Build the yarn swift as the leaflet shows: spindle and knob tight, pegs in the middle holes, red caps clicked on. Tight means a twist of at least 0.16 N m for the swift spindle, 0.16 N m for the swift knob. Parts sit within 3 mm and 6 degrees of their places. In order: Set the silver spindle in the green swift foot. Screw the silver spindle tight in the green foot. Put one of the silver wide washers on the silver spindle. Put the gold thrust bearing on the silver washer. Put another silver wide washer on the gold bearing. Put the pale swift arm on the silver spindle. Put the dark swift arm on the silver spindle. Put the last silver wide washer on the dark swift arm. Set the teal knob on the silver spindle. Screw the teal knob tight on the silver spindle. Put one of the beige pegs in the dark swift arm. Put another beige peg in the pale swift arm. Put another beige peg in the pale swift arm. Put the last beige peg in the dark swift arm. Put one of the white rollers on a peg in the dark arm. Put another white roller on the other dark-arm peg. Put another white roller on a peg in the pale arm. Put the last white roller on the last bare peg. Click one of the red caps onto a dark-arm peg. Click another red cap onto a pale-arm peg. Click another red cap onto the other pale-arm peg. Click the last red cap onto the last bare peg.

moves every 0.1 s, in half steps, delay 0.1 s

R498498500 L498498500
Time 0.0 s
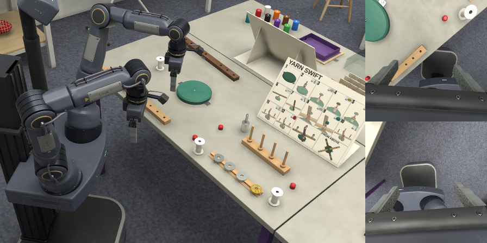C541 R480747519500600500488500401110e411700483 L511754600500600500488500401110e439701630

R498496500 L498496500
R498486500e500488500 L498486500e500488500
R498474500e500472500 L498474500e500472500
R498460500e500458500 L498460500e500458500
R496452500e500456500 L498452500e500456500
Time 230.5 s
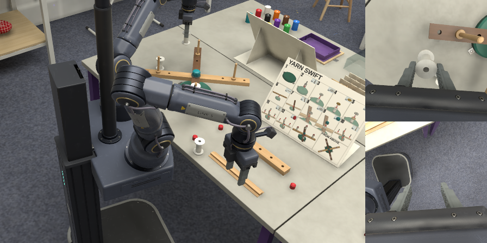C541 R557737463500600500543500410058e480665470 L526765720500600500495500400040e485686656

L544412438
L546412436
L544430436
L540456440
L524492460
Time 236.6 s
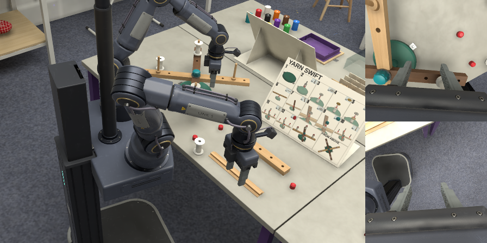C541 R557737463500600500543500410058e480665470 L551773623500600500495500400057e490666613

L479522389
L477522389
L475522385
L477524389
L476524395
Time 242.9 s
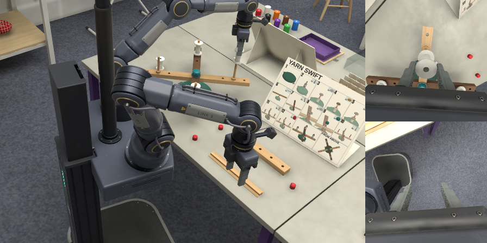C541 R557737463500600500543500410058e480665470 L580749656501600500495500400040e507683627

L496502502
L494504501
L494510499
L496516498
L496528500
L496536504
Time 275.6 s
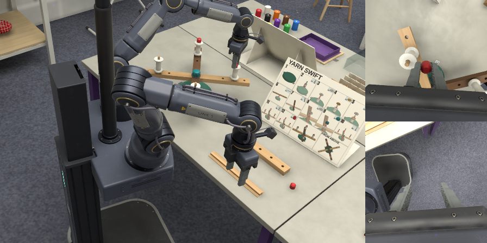C541 R557737463500600500543500410058e480665470 L577759648500600499456499410021e502682635

L506514525
L499518506
hold
L498500500
hold
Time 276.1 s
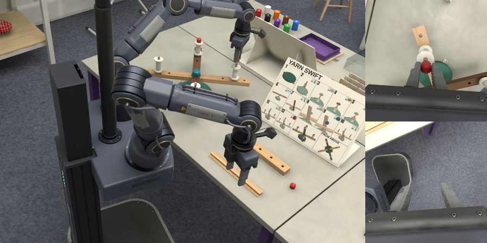C541 R557737463500600500543500410058e480665470 L580759656500600499456500410021e505686637

hold
L500500500
L500502502
L500506502
L498512500
L498516500
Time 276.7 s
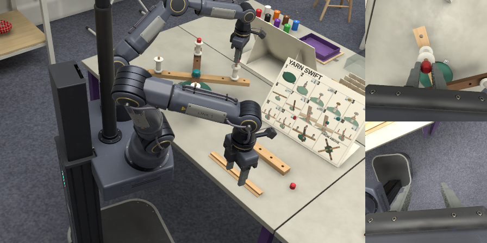C541 R557737463500600500543500410058e480665470 L580761656500600499456499410021e505687637

L498518500
L496518500
L496516500
L496510502
hold
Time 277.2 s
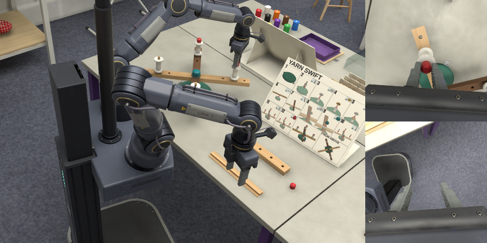C541 R557737463500600500543500410058e480665470 L580765656500600499456500410021e506688638

hold
hold
L496508500
L496516498500502500500
L498522498
L500518500
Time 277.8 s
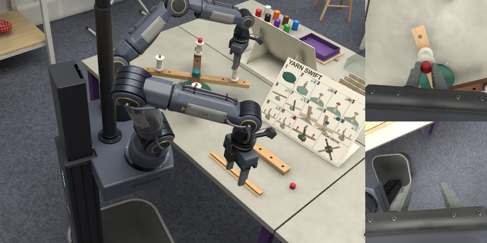C541 R557737463500600500543500410058e480665470 L580768656500600500455500411021e506689638

L498514502
L498508502
L498500502
L498490502
L496480500
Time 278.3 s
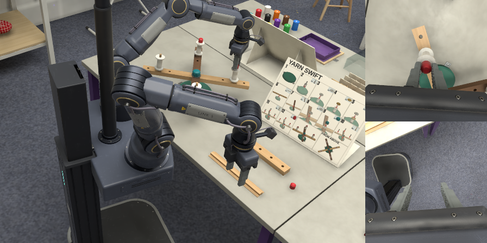C541 R557737463500600500543500410058e480665470 L580768656500600499455499410021e506689638

L496472498
L496472498
L498476500
L498484500
hold
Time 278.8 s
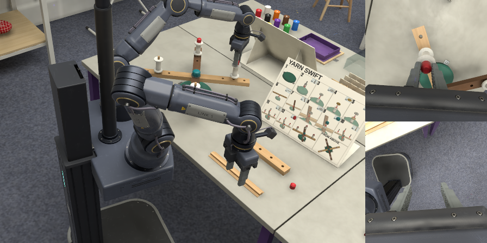C541 R557737463500600500543500410058e480665470 L580763656500600499455499410021e505687638

hold
hold
L498506500
L498512500
L498516500
L500514500500500500517
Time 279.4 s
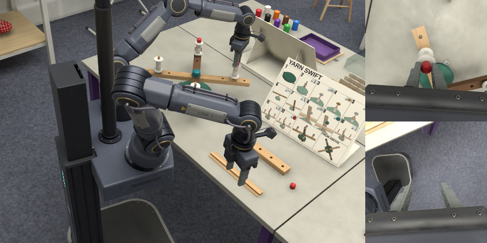C541 R557737463500600500543500410058e480665470 L580764655500600500455499410021e506688638

hold
L498502500
L498500500500500498500
hold
hold
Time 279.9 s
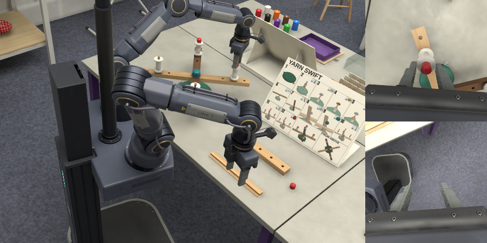C541 R557737463500600500543500410058e480665470 L580766655500600500455500410038e506688638

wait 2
L496474502
L487454507
L456458522
L420484538
L400506553
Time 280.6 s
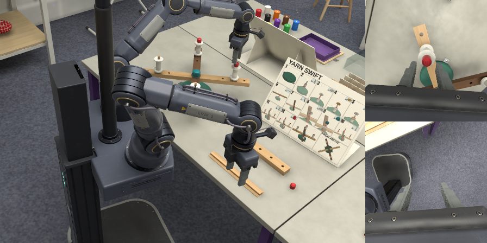C541 R557737463500600500543500410058e480665470 L575759658500600500455500410038e498682639

L400516555
L398520556
L398518554
L401518551
L403518545
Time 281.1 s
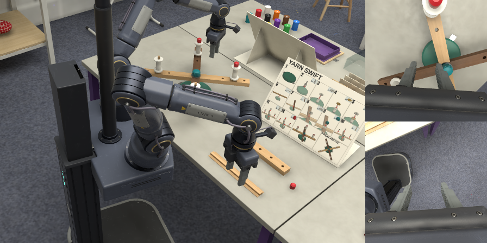C541 R557737463500600500543500410058e480665470 L552763671500600500455500411038e484675644

L404518541
L398516538
L394516536
L394518532
L397520526
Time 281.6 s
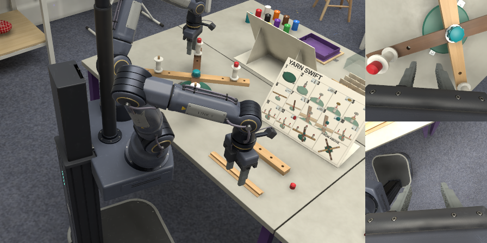C541 R557737463500600500543500410058e480665470 L526768681500600500455500410038e468670646

L394522520
L392518512
L389516507
L390518499
L390524491
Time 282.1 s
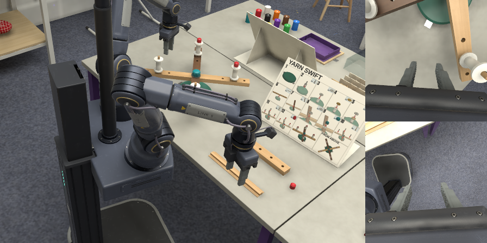C541 R557737463500600500543500410058e480665470 L497774686500600500455500411038e452666642

L396532490
L400542492
L408554493
L420566494
L438580492
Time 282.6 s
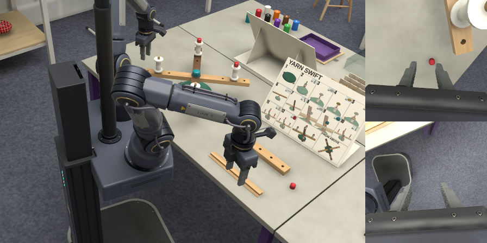C541 R557737463500600500543500410058e480665470 L472785684500600500455500411038e447666642

L463586492
L480574494
L492552497
L496526500
L498508500
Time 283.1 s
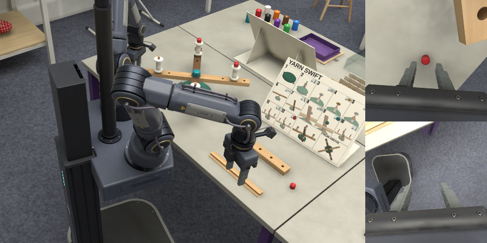C541 R557737463500600500543500410058e480665470 L464803683500600499455500411038e450673653

hold
hold
hold
L500520500
L502540502
L502544504
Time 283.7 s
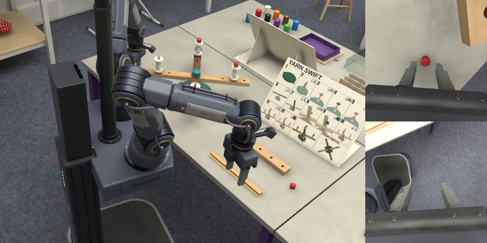C541 R557737463500600500543500410058e480665470 L464806683500600500455500411038e452676656

L499530506
L500516502
hold
hold
L498498498500500500462
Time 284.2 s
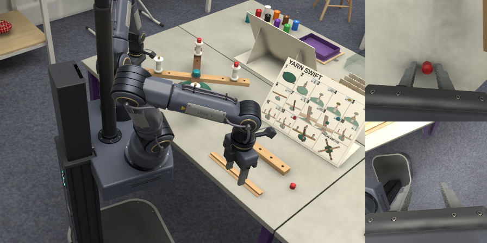C541 R557737463500600500543500410058e480665470 L465811684500600500455500410038e453679659

hold
hold
hold
hold
hold
hold
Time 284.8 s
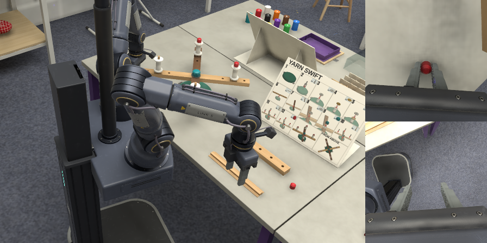C541 R557737463500600500543500410058e480665470 L465811684500600500455500410020e453679659

hold
L500480500
L500458500500498500500
L502430498500496500500
L503410494500496500500
L509394491500494500500
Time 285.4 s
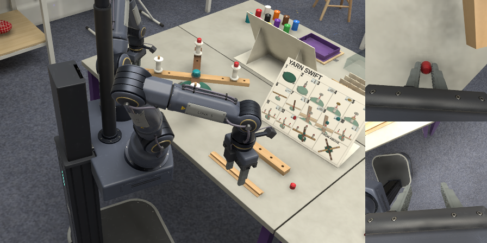C541 R557737463500600500543500410058e480665470 L465799684500600500457500410020e449671650

L517388488500494500500
L526390478500494500500
L535394469500494500500
L548406460498494500500
L559420453498494500500
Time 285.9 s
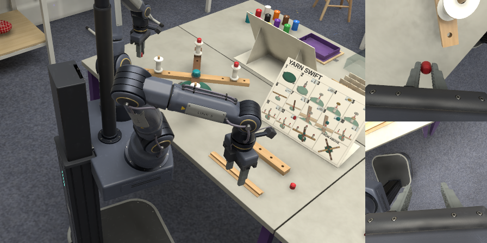C541 R557737463500600500543500410058e480665470 L473772677500600500462500407020e440660629

L567432448498494500500
L570442443500494500500
L568454444
L561466452498496500500
L541490470498496500500
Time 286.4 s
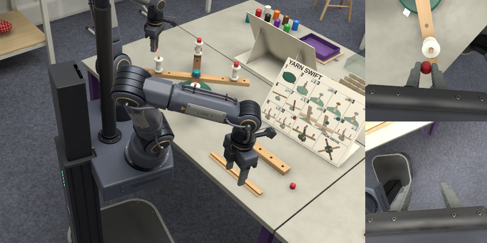C541 R557737463500600500543500410058e480665470 L488758665500600501466501406020e436659623

L521512488
L506516499
L500508500
hold
hold
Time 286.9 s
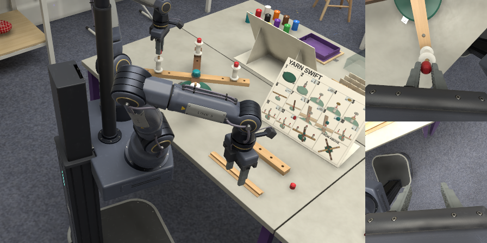C541 R557737463500600500543500410058e480665470 L493759662500600500467500405020e438659625

L496502500
L496504500
L496510500
L498514500
L500518500
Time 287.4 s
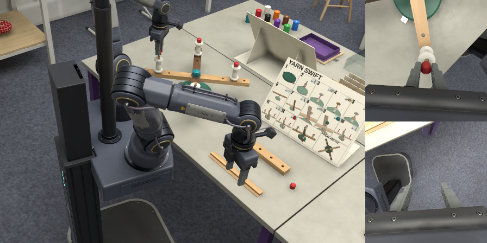C541 R557737463500600500543500410058e480665470 L492761662500600500467500405020e438659626

L502518500
L500518498
L500516498
hold
hold
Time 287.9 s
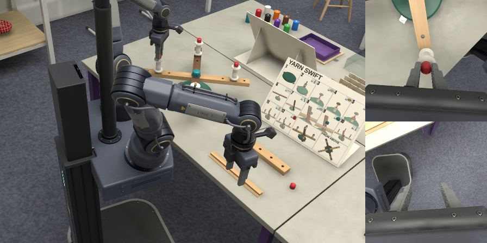C541 R557737463500600500543500410058e480665470 L492765662500600500468500405020e440660628

L498500500
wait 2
L498508500
L498518498
L498522498
L500518500
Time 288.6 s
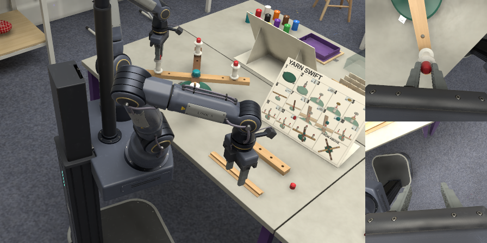C541 R557737463500600500543500410058e480665470 L492767662500600500467500405020e441660629

hold
hold
L498498500
L498488500
L498480500
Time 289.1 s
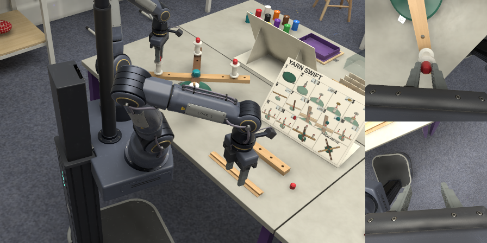C541 R557737463500600500543500410058e480665470 L492768662500600500467500405020e441660629

L498476500
L498474500
L498476500
L498484500
hold
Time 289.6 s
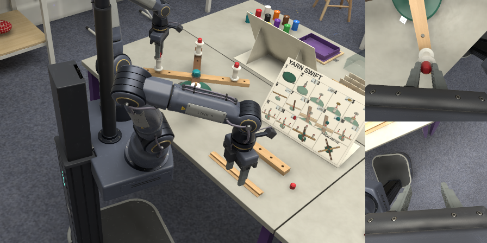C541 R557737463500600500543500410058e480665470 L492762662500600500467500405020e438659626

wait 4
L498500500
hold
hold
L500506500
L500514500
L500518500
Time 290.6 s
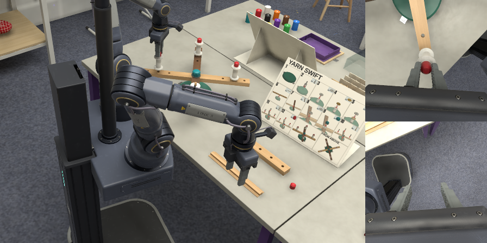C541 R557737463500600500543500410058e480665470 L492763662500600500467500405020e439659626

L498516500500500500517
hold
hold
hold
hold
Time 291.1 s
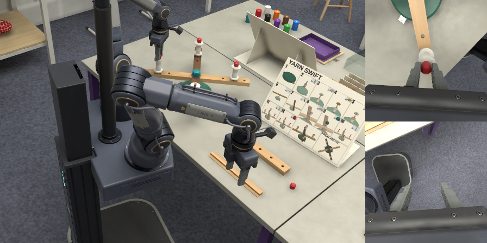C541 R557737463500600500543500410058e480665470 L492766662500600500468500405034e440660628

hold
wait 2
R517516514500500500480 L498476500
R537534528 L496450502500496500500
R556552544 L483424506500486500500
R563558550 L469416513500476500500
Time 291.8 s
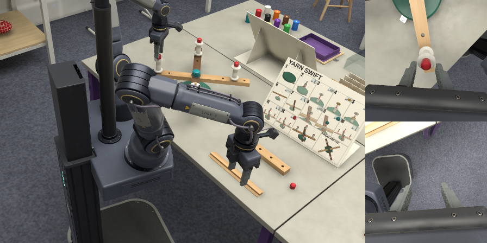C541 R562741467500600500543500410045e489662473 L492759662500600500469500405037e436659624

R571560557 L453410524500470500500
R573558555 L449418527500470500500
R577558556 L455432524500476500500
R577562558 L468450515500482500500
R577562558 L483474506
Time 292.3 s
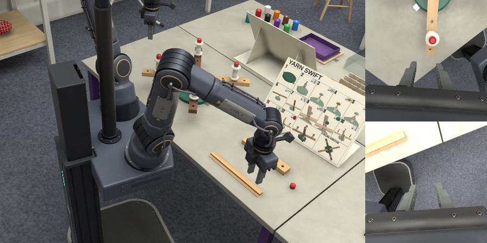C541 R579755479499600500543500410038e511659485 L482741667501600500490500400037e428658615

R575562556
R577560556
R575558556
R575558560
R572556561
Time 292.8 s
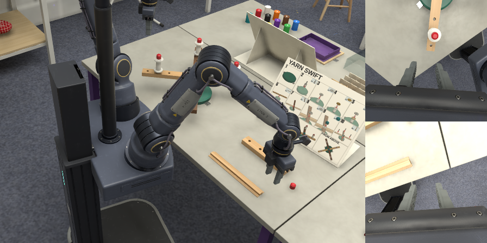C541 R600773496499600500543500410038e541668503 L480737668500600500494500400037e427658613

R573558559
R571560557
R573562557
R573564557
R567562555
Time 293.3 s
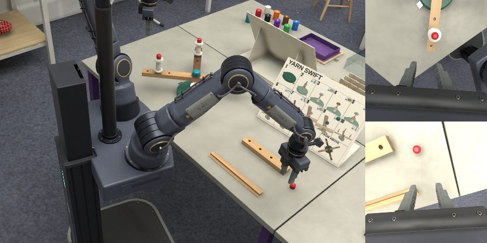C541 R619789511499600500543500410038e559685514 L480737668500600500494500400037e427658613

R557560550
R537552532
R515542512
R504522500
hold
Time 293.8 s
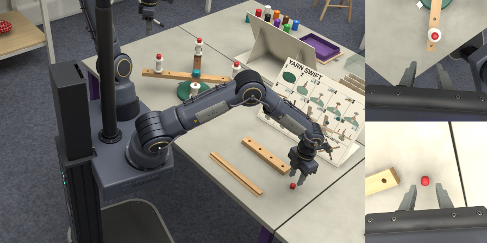C541 R629803519500600500543500410038e567697518 L480737668500600500494500400037e427658613

hold
R498498498
R498502498
R496520500
R494538501e509522511
R492542501
